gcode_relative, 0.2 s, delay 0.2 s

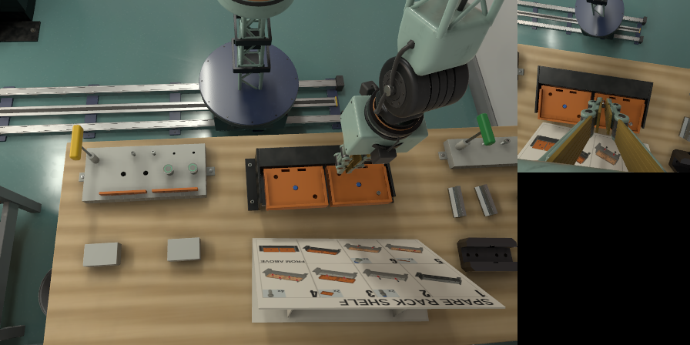R 718 155 133, -1 -1 -100, -1 100 -1, 8. Base. Camera 977 -108 871, -32 8 -94, 7 100 6

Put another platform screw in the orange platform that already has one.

G91 G1 X0.1 Y-0.2 Z-0.6 A0.0 B0.0 C-0.2 S0.0
